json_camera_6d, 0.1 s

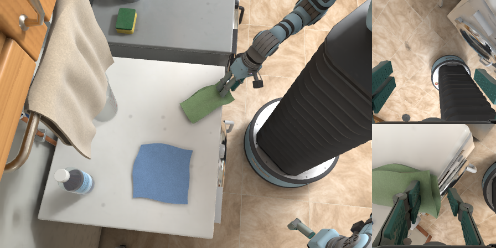R 150 -127 1045, -35 46 81, 83 -25 50, 45. L 295 293 694, 1 33 95, -63 -73 26, 120. Camera 963, -1 -33 -95
{"right": {"position": [0.150, -0.127, 1.045], "rotation": [-0.431, -0.853, 0.295, 0.830, -0.246, 0.501], "gripper": 0.045}, "left": {"position": [0.295, 0.293, 0.694], "rotation": [-0.778, 0.597, -0.193, -0.628, -0.733, 0.262], "gripper": 0.120}}

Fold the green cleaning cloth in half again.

{"right": {"position": [0.156, -0.121, 1.052], "rotation": [-0.366, -0.879, 0.305, 0.745, -0.081, 0.662], "gripper": 0.045}, "left": {"position": [0.294, 0.294, 0.694], "rotation": [-0.778, 0.597, -0.195, -0.628, -0.733, 0.262], "gripper": 0.120}}
